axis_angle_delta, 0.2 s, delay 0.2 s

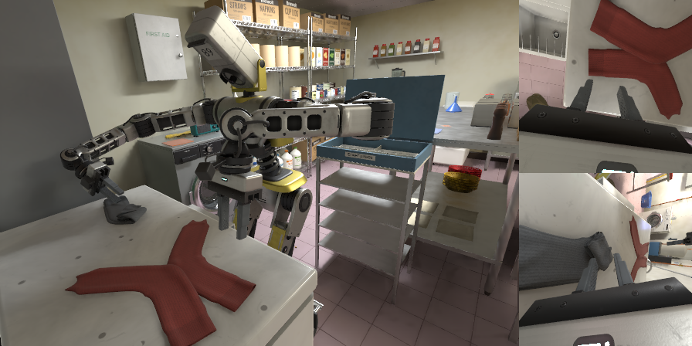R 500 -200 922, -34 73 -59, -25 54 81, 30. L 442 349 983, 18 1 -98, 2 -100 -1, 45. Base. Camera 717 721 1266, -66 -67 -34, -70 71 -6

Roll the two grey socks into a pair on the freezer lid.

right position: -0.1 1.1 0.7; rotation: -0.80 -0.50 0.33 7.6; gripper: 3.5
left position: 0.0 0.0 0.0
base: 0.0 0.0 0.0
